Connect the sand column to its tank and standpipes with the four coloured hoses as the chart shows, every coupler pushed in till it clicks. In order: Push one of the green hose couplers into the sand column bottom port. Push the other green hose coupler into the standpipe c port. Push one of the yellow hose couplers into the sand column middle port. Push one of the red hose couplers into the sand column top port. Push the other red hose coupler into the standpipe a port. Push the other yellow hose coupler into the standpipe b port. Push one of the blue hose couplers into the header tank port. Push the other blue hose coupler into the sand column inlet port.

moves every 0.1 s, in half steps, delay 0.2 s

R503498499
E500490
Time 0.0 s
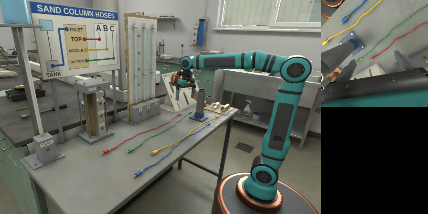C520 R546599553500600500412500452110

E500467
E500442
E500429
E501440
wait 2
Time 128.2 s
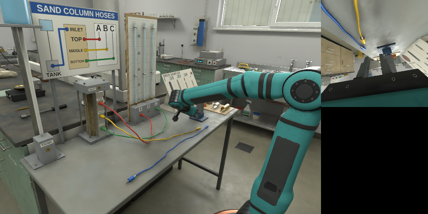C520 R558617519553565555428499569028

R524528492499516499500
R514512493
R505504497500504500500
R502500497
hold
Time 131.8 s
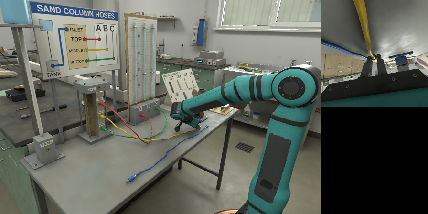C520 R564632518560565548438500578014

R482464493500480500500
R477458493502476501500
R473454494501472501500
R472458495501470501500
R469464497500468500500
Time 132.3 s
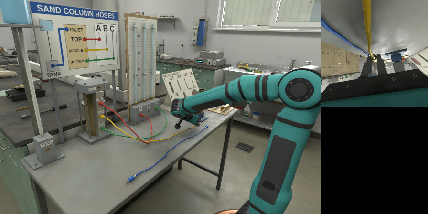C520 R562627517555565553431500572014

R466472498500468500500
R465478498500466500500
R464484499500468500500
R464486501501468502500
R463486502501468502500
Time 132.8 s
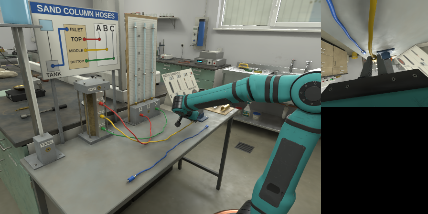C520 R556621517544564563418500557014

R461488504501468502500
R459488504500466500500
R458488505500466500500
R457488505501466502500
R455488506501468502500
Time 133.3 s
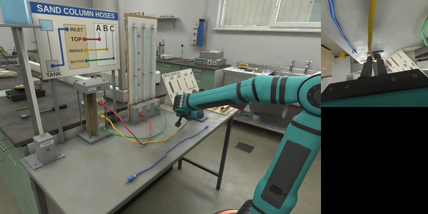C520 R549619517530564570408500539014

R454490508501468502500
R455490508500468500500
R455492511500468500500
R455492511500468502500
R455494511500468502500
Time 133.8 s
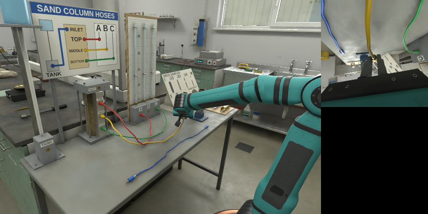C520 R539617519513565575401500517014

R455494511500468502500
R455494513500466500500
R456494515500466500500
R456494515500468500500
R457494517502468502500
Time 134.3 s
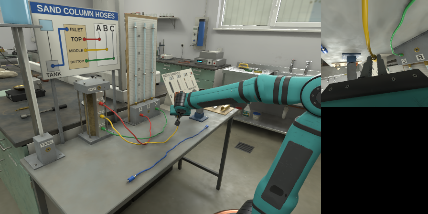C520 R532616521499565576400500498014

R456496518502468502500
R457496518502468502500
R458498519500468500500
R456498521500468500500
R457500521500468500500
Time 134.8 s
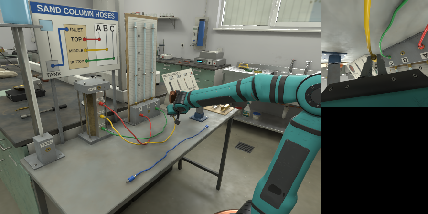C520 R522616525481564574403500476014

R455502521499468502500
R456502522499468502500
R456504523501468503500
R453506525502466501500
R453508525502466501500
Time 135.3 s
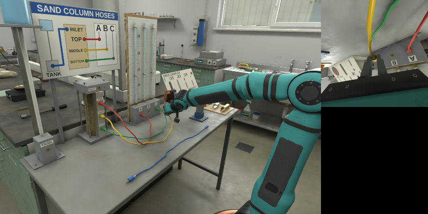C520 R514617529466565568410499456014

R455510527502468501500
R454512528500468500500
R453510529502468501500
R453512530502468501500
R454512527502470501500
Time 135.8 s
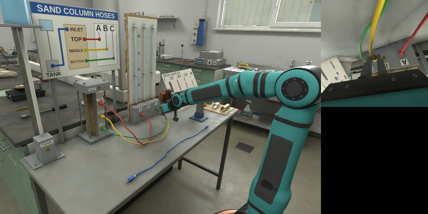C520 R506619534454565561420499440014

R458510527501472501500
R465508522501476501500
R473506518501480501500
hold
R491500505
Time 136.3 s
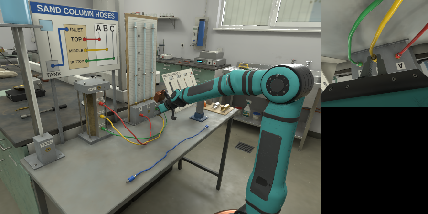C520 R497622540443564551434500425014

hold
hold
hold
hold
R497496500497500497500
